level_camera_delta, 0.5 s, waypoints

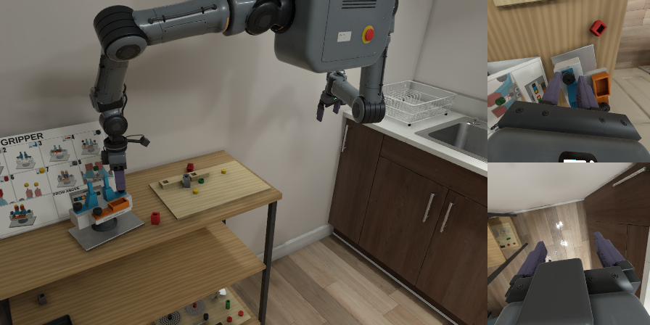R 423 611 1676, 3 95 31, 82 -21 54, 94. L -369 639 1036, 0 100 0, 30 0 -95, 32. Base. Camera 775, 2 47 88, 100 -4 0

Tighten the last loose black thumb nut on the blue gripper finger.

R500500500 L499510499500500499492 B500500500
